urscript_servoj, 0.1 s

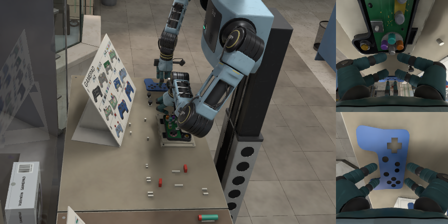R joints 34 85 -99 127 34 -47 -25, 198 -326 29, 1 0 -100, -1 100 0, 54, tips 19 -35 118, 19 35 118, -19 35 118, -19 -35 118. L joints 29 19 -94 108 26 -65 -88, 199 -86 39, 0 -37 -93, 100 0 1, 17, tips 19 16 109, 19 -17 109, -19 -14 107, -19 14 107. Torso joints 892. Base. Camera 520 1326 1069, -18 -79 -58, -98 13 12
servoj([0.5885, 1.4817, -1.7287, 2.2132, 0.5992, -0.8178, -0.4314]) # right
rq_move(132) # right
set_thumb([0.019, -0.035, 0.118]) # right
set_index([0.019, 0.035, 0.118]) # right
set_middle([-0.019, 0.035, 0.118]) # right
set_ring([-0.019, -0.035, 0.118]) # right
servoj([0.5011, 0.3388, -1.6365, 1.8862, 0.4545, -1.1382, -1.5275]) # left
rq_move(217) # left
set_thumb([0.019, 0.016, 0.109]) # left
set_index([0.019, -0.017, 0.109]) # left
set_middle([-0.019, -0.014, 0.107]) # left
set_ring([-0.019, 0.014, 0.107]) # left
set_torso([0.892])
set_base([0.000, 0.000, 0.0000])

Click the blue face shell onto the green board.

servoj([0.5885, 1.4814, -1.7286, 2.2135, 0.5990, -0.8187, -0.4309]) # right
set_index([0.019, 0.035, 0.117]) # right
set_middle([-0.019, 0.036, 0.117]) # right
set_ring([-0.019, -0.036, 0.118]) # right
servoj([0.5194, 0.3907, -1.6260, 1.9404, 0.4783, -1.1444, -1.5387]) # left
rq_move(218) # left
set_index([0.019, -0.016, 0.109]) # left
set_middle([-0.019, -0.015, 0.108]) # left
set_ring([-0.019, 0.015, 0.108]) # left
